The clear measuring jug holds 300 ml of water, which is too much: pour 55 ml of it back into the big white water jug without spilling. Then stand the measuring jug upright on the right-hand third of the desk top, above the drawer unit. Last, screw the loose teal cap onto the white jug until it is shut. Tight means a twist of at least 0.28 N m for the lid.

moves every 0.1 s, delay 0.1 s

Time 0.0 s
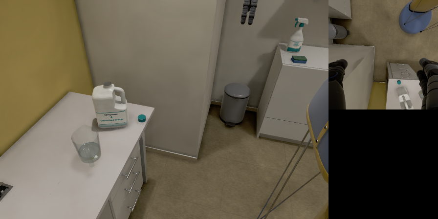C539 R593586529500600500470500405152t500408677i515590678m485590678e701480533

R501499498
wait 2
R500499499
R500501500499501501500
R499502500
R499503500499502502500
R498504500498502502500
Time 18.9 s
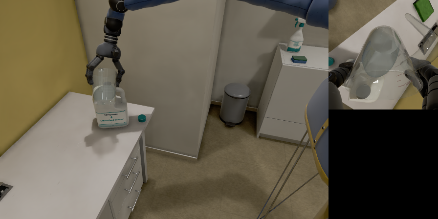C539 R429649488478589459416461461103t500436676i515562678m485561678e558550530

hold
hold
R501497498498499499500
R501498499497499499500
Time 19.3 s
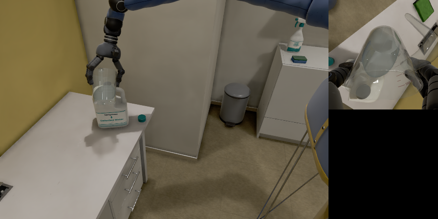C539 R429649487479588458416461461103t500436676i515562678m485561678e557550530

R501500499495500500500
R501500500494500500500
R501500500494500499500
R501500499494500499500
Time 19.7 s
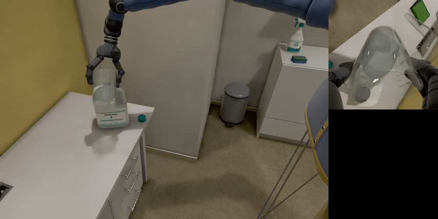C539 R428650488479585452416459464103t500436676i515562678m485561678e557553530

R501499499494500499500
R501495501494500500500
R501493501494500500500
R502494502494500500500
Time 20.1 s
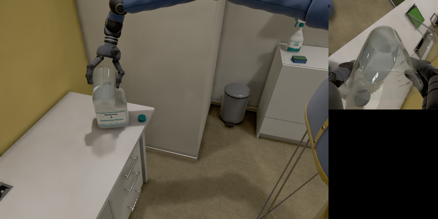C539 R428649488480581445416457467103t500436676i515562678m485561678e557556530

R501495500495500499500
R501496500496500499500
R501496499497500500500
R502496500497500500500
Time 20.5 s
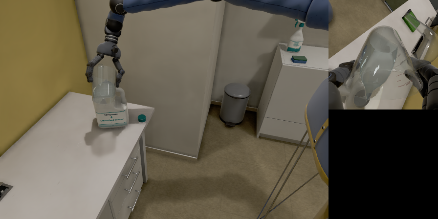C539 R428649489480578441416456469103t500436676i515562678m485561678e557557530

hold
hold
hold
hold
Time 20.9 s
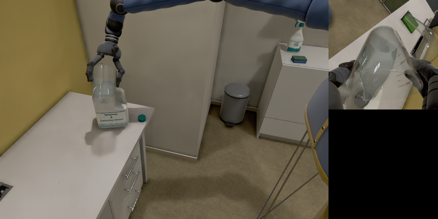C539 R428648489480577440416455470103t500436676i515562678m485561678e557557530

R501496499499500500500
hold
hold
hold
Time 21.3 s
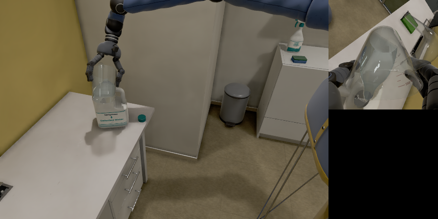C539 R428648489480577439416455470103t500436676i515562678m485561678e557557530

R502497498499500500500
hold
hold
R501497499
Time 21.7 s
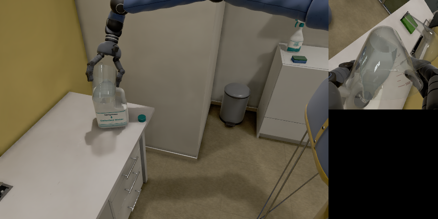C539 R429648489480577439416455470103t500436676i515562678m485561678e557558530

R501497499499500500500
hold
hold
hold
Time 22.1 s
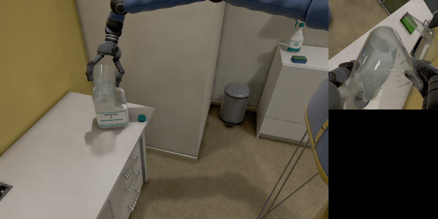C539 R428648489480576438416455471103t500436676i515562678m485561678e557558530

R501497499
R501497499499500500500
hold
R501497499
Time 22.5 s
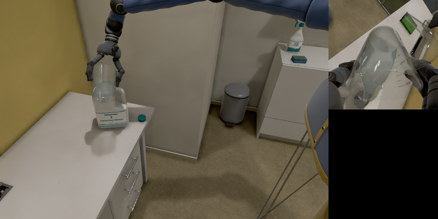C539 R428648489481576438416455471103t500436676i515562678m485561678e557558530

hold
hold
hold
hold
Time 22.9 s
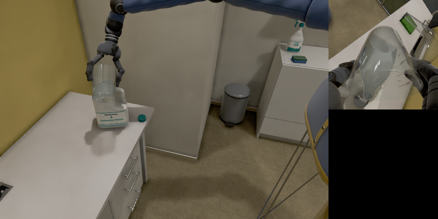C539 R428648489480576438416455471103t500436676i515562678m485561678e557558530

hold
hold
hold
hold
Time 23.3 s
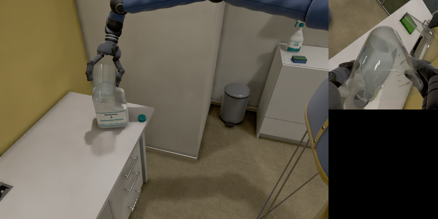C539 R428648489480576438416455471103t500436676i515562678m485561678e557558530

hold
hold
hold
hold
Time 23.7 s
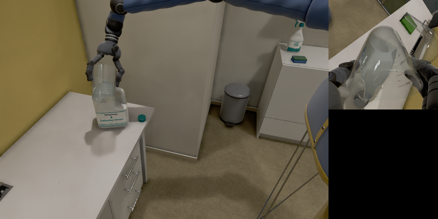C539 R428648489480576438416455471103t500436676i515562678m485561678e557558530

hold
hold
hold
hold
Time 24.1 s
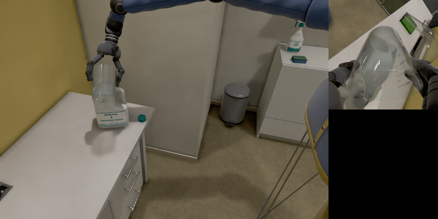C539 R428648489480576438416455471103t500436676i515562678m485561678e557558530

hold
hold
hold
hold
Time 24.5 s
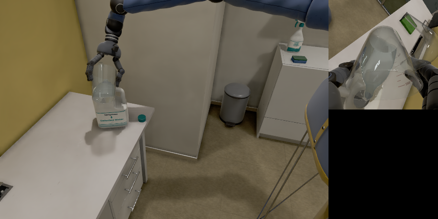C539 R428648489480576438416455471103t500436676i515562678m485561678e557558530

hold
hold
hold
hold
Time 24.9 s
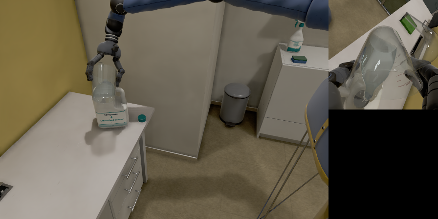C539 R428648489480576438416455471103t500436676i515562678m485561678e557558530

R502498498501500500500
R502499497503500500500
R502500496504500500500
R502500495506500501500
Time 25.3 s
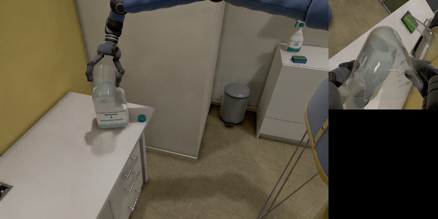C539 R428648489480578441416456469103t500436676i515562678m485561678e557557530

R502501495508500501500
R502501494510500501500
R503502487510500501500e495491494
R503502481510500501500e495491494
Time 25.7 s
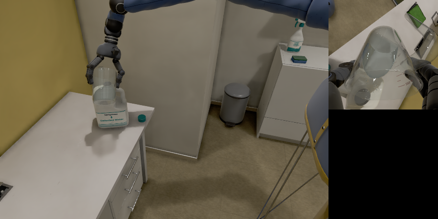C539 R429650486479585452416459463103t500436676i515562678m485561678e557554530

R504502476512500501500
R505504472513500501500
R505501469514500502500
R506505466516500502500
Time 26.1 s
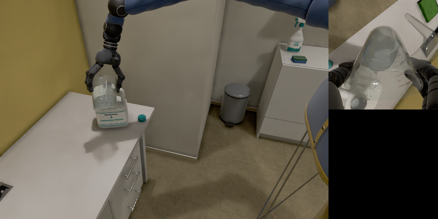C539 R430653476478592469417465456103t500436676i515562678m485561678e555549528

R505508466516501502500
R504510469516501501500
R504516476516500501500e476494472
R502522482516500502500
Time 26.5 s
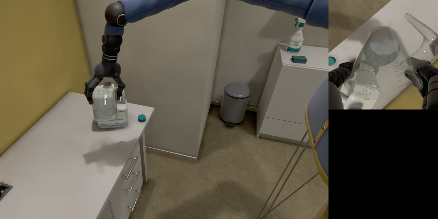C539 R431659464475597491417474450103t500436676i515562678m485561678e547546519

R502529487516500502500
R501532490516500501500
R501534491516500501500
R501534491517500502500e473515462
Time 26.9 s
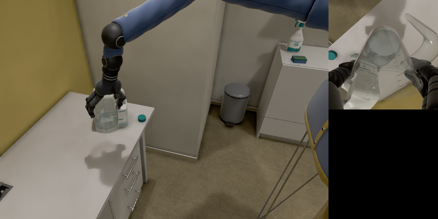C539 R431673461473595514418485445103t500436676i515562678m485561678e537549506

R501534491516500502500e474515460
R501533491515500502500
R501533493513500501500
R501533495510500501500
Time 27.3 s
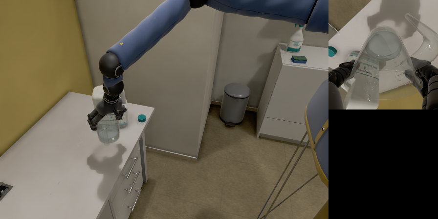C539 R431687458471590533418495443103t500436676i515562678m485561678e528556491

R501531498506500501500
R501526499503500501500e494522484
R501520499e495517487
R501515498
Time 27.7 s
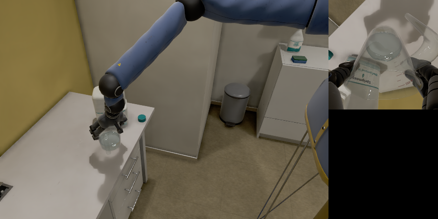C539 R431700458471587539418498443103t500436676i515562678m485561678e525564484

R502512498500500500500
R501505500
R501502499
hold
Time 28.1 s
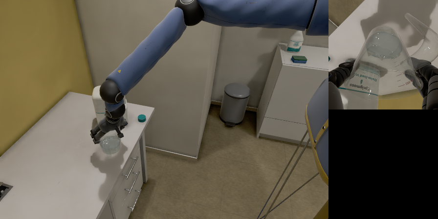C539 R431704458471587539418498443103t500436676i515562678m485561678e525567484

hold
hold
hold
hold
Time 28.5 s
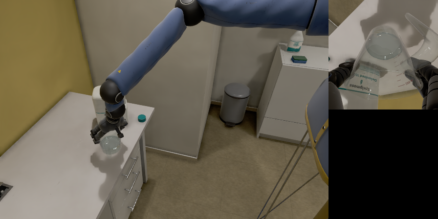C539 R431704458471587539418498443103t500436676i515563678m485561678e525567484

hold
hold
hold
hold
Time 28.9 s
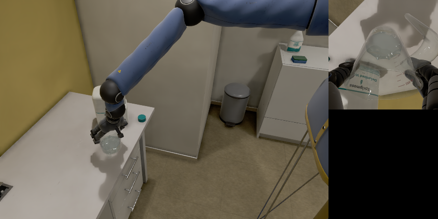C539 R431704458471587539418498443103t500436676i515563678m485561678e525567484

hold
hold
hold
hold
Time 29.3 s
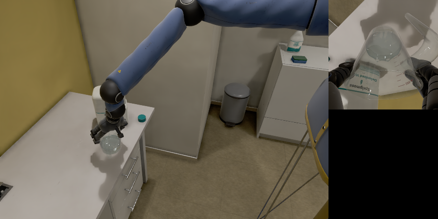C539 R431704458471587539418498443103t500436676i515563678m485561678e525567484

hold
hold
hold
hold
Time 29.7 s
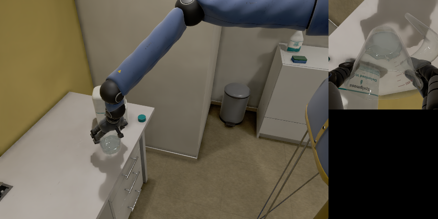C539 R431704458471587539418498443103t500436676i515563678m485561678e525567484

hold
hold
hold
hold
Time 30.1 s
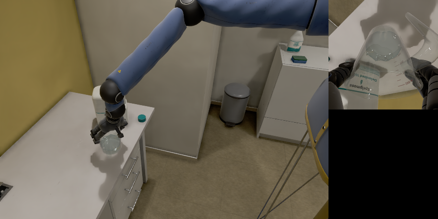C539 R431704458471587539418498443103t500436676i515562678m485561678e525567484

hold
R501498499501500500500
hold
hold
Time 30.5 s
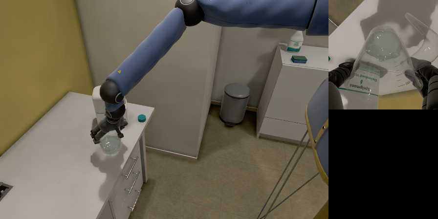C539 R431704458471587539418498443103t500436676i515563678m485561678e524567483

hold
hold
hold
hold
